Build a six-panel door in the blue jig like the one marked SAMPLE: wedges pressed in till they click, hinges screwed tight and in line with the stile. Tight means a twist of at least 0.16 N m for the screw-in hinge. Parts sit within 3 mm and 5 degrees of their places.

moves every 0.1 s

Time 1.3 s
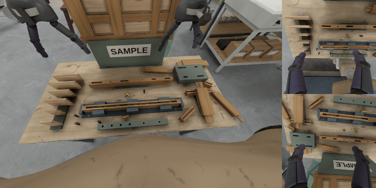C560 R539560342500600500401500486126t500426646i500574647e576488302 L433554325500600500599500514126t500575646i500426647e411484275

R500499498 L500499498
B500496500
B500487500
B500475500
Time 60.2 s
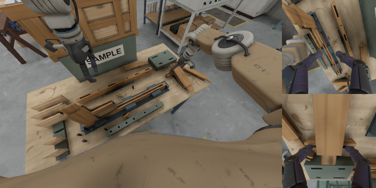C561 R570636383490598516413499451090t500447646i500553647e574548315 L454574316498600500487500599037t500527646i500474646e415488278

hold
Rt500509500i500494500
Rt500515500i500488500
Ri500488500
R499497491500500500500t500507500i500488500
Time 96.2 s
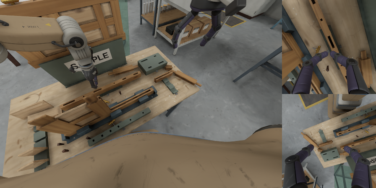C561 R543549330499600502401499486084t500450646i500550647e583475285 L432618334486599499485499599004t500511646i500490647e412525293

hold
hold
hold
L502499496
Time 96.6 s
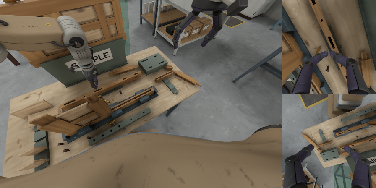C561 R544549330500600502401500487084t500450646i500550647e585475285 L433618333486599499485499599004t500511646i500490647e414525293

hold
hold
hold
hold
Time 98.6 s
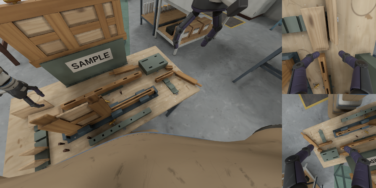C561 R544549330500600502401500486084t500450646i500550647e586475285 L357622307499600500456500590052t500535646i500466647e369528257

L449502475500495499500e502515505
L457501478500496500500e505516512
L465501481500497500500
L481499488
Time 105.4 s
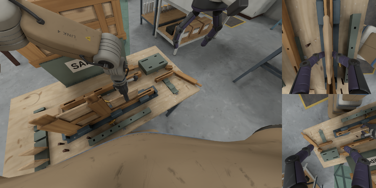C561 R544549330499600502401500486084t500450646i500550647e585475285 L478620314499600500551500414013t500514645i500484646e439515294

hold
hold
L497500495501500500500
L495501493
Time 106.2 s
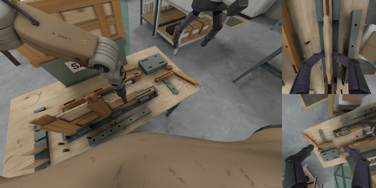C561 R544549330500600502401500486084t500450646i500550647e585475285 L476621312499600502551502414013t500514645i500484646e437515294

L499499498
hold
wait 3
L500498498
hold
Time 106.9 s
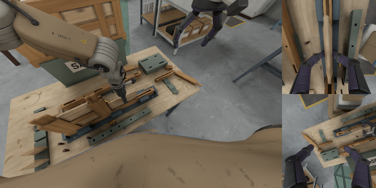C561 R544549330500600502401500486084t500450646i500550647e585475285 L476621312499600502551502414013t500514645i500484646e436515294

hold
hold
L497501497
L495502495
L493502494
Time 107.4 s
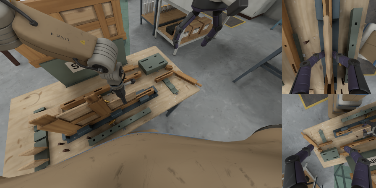C561 R544549330499600502401500486084t500450646i500550647e585475285 L474621311499600502551502414013t500514645i500484646e436515294

L493502495
L496504496
L498506497
L499506498
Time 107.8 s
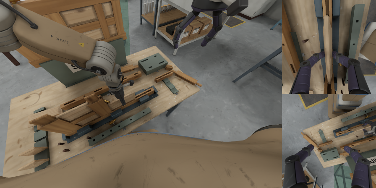C561 R544549330500600502401500486084t500450646i500550647e585475285 L473623310499600502551502414013t500514645i500484646e435516294

L499506498
hold
L500501498
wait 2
Lt500481491i500531484
L500499498t500493498i500511496
Lt500501500i500499500
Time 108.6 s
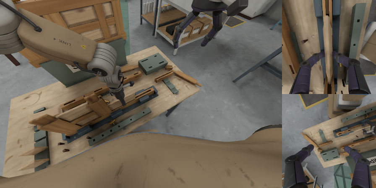C561 R544549330500600502401500486084t500450646i500550647e585475285 L473625310499600502551502414015t500515646i500484646e435517295

L499498498t500503500i500497500
L499495498t500505500i500496500
L500491498t500511500i500491500
L500479498
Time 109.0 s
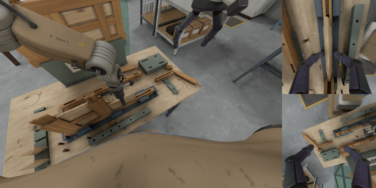C561 R544549330500600502401500486084t500450646i500550647e585475285 L473622310499600502551502414029t500523646i500477647e434516294

L500470498i500494500
L500477498i500498500
hold
L499499498
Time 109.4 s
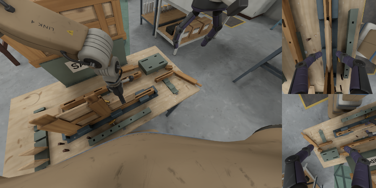C561 R544549330500600502401500486084t500450646i500550647e585475285 L473615310499600502551502414037t500527646i500473647e433510293

L499500498500501500500
hold
hold
L492480492
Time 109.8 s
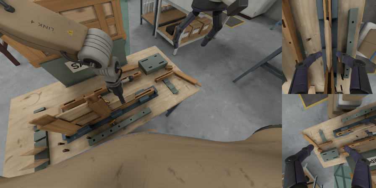C561 R544549330500600502401500486084t500450646i500550647e585475285 L473614310499600502550502413037t500527646i500473647e433510293

L485459486
L481446481499499499500
L480445480
L479445481
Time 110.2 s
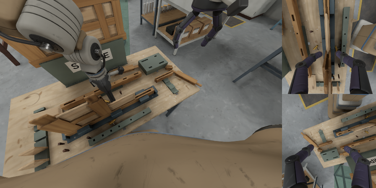C561 R544549330500600502401500486084t500450646i500550647e585475285 L465593303500600502551502414037t500527646i500473647e422496285

L480446481498500500500
L483450482
L486459485
L492476490
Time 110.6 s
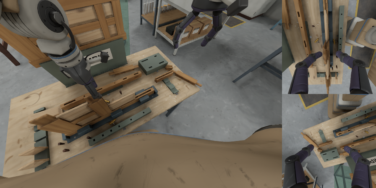C561 R544549330500600502401500486084t500450646i500550647e585475285 L459575298501600501551501414037t500527646i500473647e412485273

L497490495
hold
hold
hold
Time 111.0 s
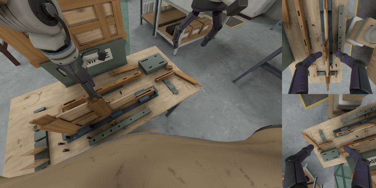C561 R544549330500600502401500486084t500450646i500550647e585475285 L458574297500600500551500414037t500527646i500473647e411484272

hold
L501500498
L502500498
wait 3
B500499501
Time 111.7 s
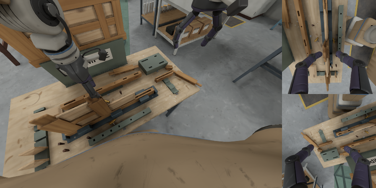C561 R544549330500600502401500486084t500450646i500550647e585475285 L459574297500600500551500414037t500527646i500473647e411484272

B497495509
B492488523
B488479540
B484471555
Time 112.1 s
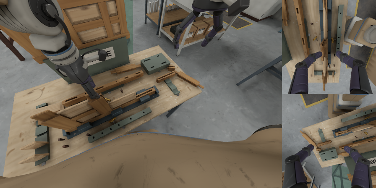C561 R544549329500600502401500486084t500450646i500550647e587475282 L459574296500600500551500414037t500527646i500473647e412483269

B481465565
B480463569
B480463570
B481464567
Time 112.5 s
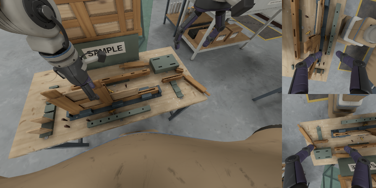C561 R545549327500600502401500486084t500450646i500550647e587475281 L459573295500600501551501414037t500527646i500473647e411483268

R499502495 L501501496 B483469558
B487476546
B492485529
hold
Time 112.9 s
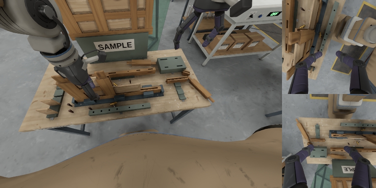C561 R544549328499600502401500486084t500450646i500550647e586475282 L459574295500600501551501414037t500527646i500473647e410483269

hold
hold
hold
hold
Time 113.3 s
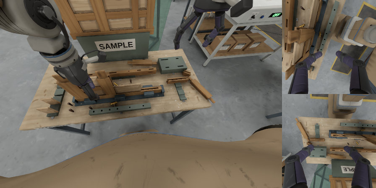C561 R545549327500600502401500486084t500450646i500550647e587475281 L459574295500600500551500414037t500527646i500473647e411483269

hold
hold
hold
R507520505500491502500t500508500i500492500 L499501497
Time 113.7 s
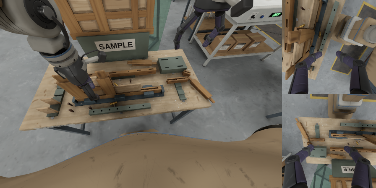C561 R545549328499600502401500485084t500450646i500550647e587475281 L459574295500600500551500414037t500527646i500473647e411483269

R514540513500482504500t500511500i500488500
R519551518500478506500t500510500i500488500e514535535
R520552520501476507500t500506500i500488500e515542536
R520553520502475507500t500506500i500495500e513545535
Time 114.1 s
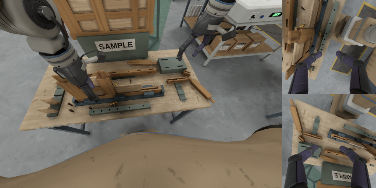C561 R552570336490600500412492454059t500461646i500536647e597486290 L458574295500600500551500414037t500527646i500473647e411483269

R520553519502475506500t500504500i500495500e510547532
R520552518503475506500t500505500i500497500e507548529
R521554519504473507500t500503499i500494499e505550526
R521553520505472508500t500511497i500483496e501548523
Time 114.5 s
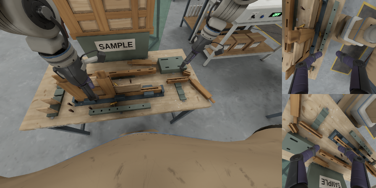C561 R560591345481598498436486425048t500467646i500531646e605504298 L458574295500600501551500414037t500527646i500473647e410483268

R522553519506471508500t500505499i500494499e495547522
R523553519507470509500t500499501i500504501e490547521
R523554518508470509500i500509502e484546521
R523553518509470509500e476548522
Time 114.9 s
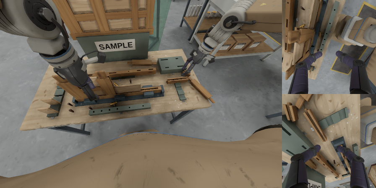C561 R568614354470595495474487404046t500468646i500531646e608521303 L458574295500600501551501414037t500527646i500473647e410484269

R522552517510471509500
R520548515510473509500
R517537512510477508500
R510521504507486505500
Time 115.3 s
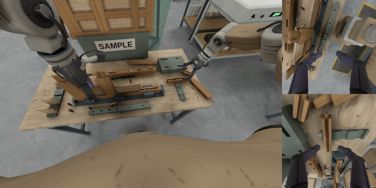C561 R576631362460591493511497401048t500467646i500532646e600536308 L458573295500600501551501414037t500527646i500473647e410483268

R502506497
R499499493502500500500
R499499492
hold
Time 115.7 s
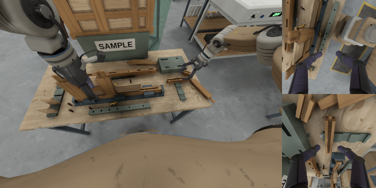C561 R576631363459591494514500401048t500467646i500532646e599538308 L458573295500600501551501414037t500527646i500473647e410483268

R499501492
R496508491
R493515490501501500500
R492518490
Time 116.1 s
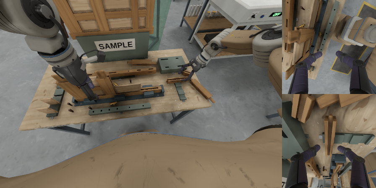C561 R574635362459591495513500401048t500467646i500532646e599540308 L458573295500600500551500414037t500527646i500473647e410483268

R493516490
R493513491
R494511491501501499500t500506500i500494500
R496506490t500512500i500488500
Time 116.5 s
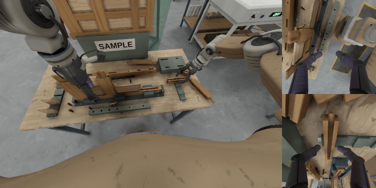C561 R572641362460591495513501401043t500470646i500530646e596545309 L458573295500600500551500414037t500527646i500473647e410483268

Rt500512500
R499499491t500513500i500488500
Rt500504499i500495499
Rt500511495i500483493
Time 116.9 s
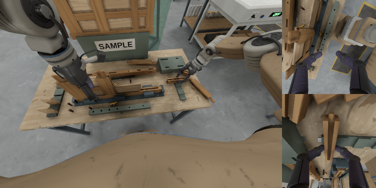C561 R572641362460592496513501401024t500481646i500521647e596545309 L458573295500600501551500414037t500527646i500473647e410483268

Rt500520490i500468484
Rt500526487i500462479
R499497490
R496486490t500526487i500462479
R489474489
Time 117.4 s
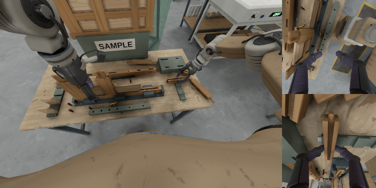C561 R572639362460592496513501401021t500482645i500520646e598543308 L458573295500600500551500414037t500527646i500473647e410483268

R475469486
R460473480
R448476477
R444480477498498500500
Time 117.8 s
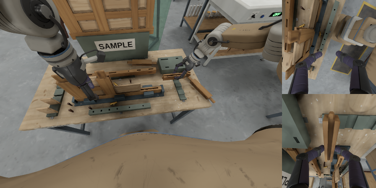C561 R558627360460592497512502401021t500482645i500520646e601534308 L458573295500600500551500414037t500527646i500473647e410483268

R441480478
R443481480
R443480481
R445481483
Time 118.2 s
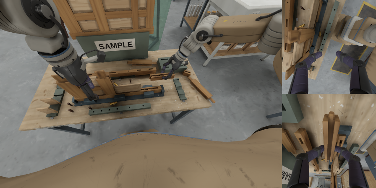C561 R535619353460592496513502401021t500482645i500520646e595530310 L458573295500600500551500414037t500527646i500473647e411483268

R444480482
R445480483
R445481482
R445482480
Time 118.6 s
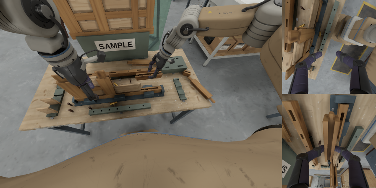C561 R512611347460592496513501401021t500482645i500520646e582527313 L458573295500600500551500414037t500527646i500473647e411483268

R449486477
R452490474
R461494474499500501500
R470497477
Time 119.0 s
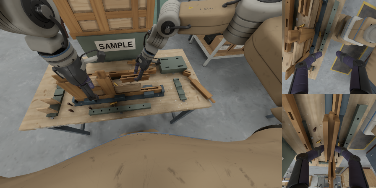C561 R492606338460592495513501401021t500482645i500520646e569525313 L458573295500600500551500414037t500527646i500473647e411483268

R478503482
R485507486
R493507491
hold
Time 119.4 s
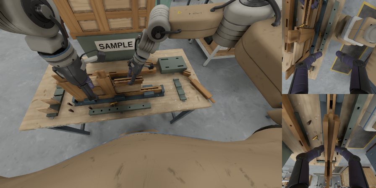C561 R484608334460591495513500401021t500482645i500520646e563527313 L458573295500600500551500414037t500527646i500473647e411483268

hold
R502500496
R501501496
R500503496
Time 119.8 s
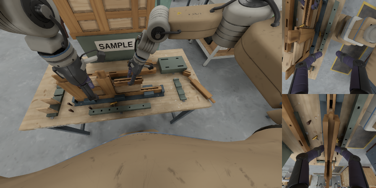C561 R484608333459591495513501401021t500482645i500520646e563527313 L458573295500600500551500414037t500527646i500473647e411483268

R499506496499500500500
R500505496
hold
hold
hold
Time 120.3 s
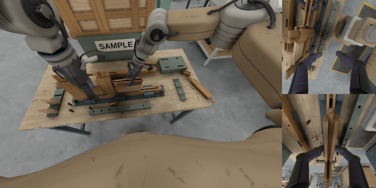C561 R484609333459591494513500401021t500482645i500520646e562528313 L458573295500600500551500414037t500527646i500473647e411483268

hold
R502500497
hold
hold
R502500496
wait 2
R499502496
R496503496
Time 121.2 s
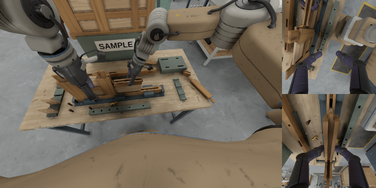C561 R483609333459591494513500401021t500482645i500520646e562528313 L458573295500600500551500414037t500527646i500473647e411483268

R494504495500500499500
R495504495
R498505496
R500507496
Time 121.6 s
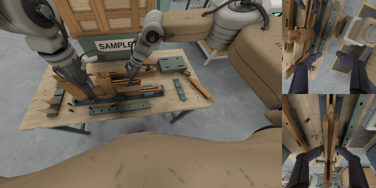C561 R481611333460591494514500401021t500482645i500520646e559529312 L458573295500600501551500414037t500527646i500473647e411483268

R502508496
R503507496
R503505497
hold
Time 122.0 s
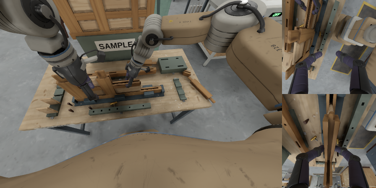C561 R481613333460591495513500401021t500482645i500520646e559531312 L458573295500600500551500414037t500527646i500473647e411483268

R502501496
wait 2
Rt500519492i500470486
Rt500507498i500489497
Rt500499500i500501500
Rt500497500i500503500
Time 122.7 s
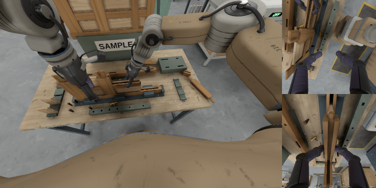C561 R481613333460591495513500401024t500481646i500521646e559531313 L458573295500600500551500414037t500527646i500473647e411483268

Rt500495500i500505500
Rt500489500i500510500
Ri500508500
Ri500505500
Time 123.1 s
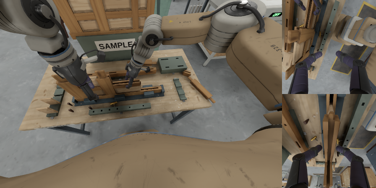C561 R481613333460591495513500401041t500471646i500529646e559531312 L458573295500600500551500414037t500527646i500473647e411483268

hold
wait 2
R502500496
hold
R504497497
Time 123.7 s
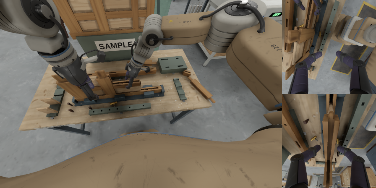C561 R481613333460591495513500401045t500469646i500530646e559531313 L458573295500600500551500414037t500527646i500473647e411483268

R506493497
R510482497
R513475497
R511480497e498488498
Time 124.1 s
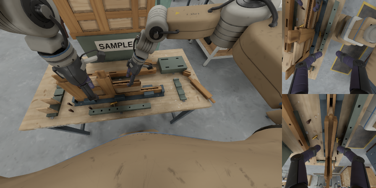C561 R484606333460591495513500401045t500469646i500530646e563526313 L458573295500600500551500414037t500527646i500473647e411483268

R506493496
hold
hold
hold
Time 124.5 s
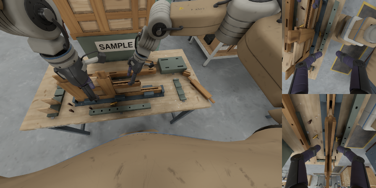C561 R485605334460591495513500401045t500469646i500530646e564525313 L458574295500600500551500414037t500527646i500473647e411483269

hold
R523506500499506499500t500491500i500510500
R546512504499511497500 L502500497
R560517506498514497500
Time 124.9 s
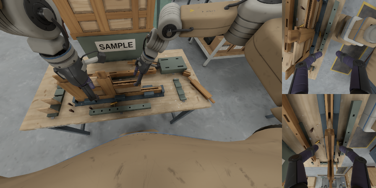C561 R496608336462592498503499400060t500461646i500538646e571526313 L458574295500600501551500414037t500527646i500473647e411483269

R562517505498514497500
R562517506498515496500
R561517506499516496500
R561517507499517496500
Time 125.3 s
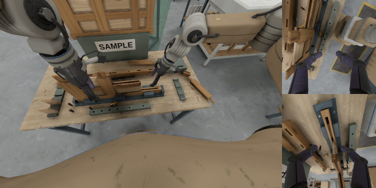C561 R522615340466594504481498402063t500460646i500540646e591530311 L458574295500600500551500414037t500527646i500473647e411483269

R561517507499517497500e529508492
R560517508499517497500 Le504507507
R560516509499517497500
R560517509499518497500
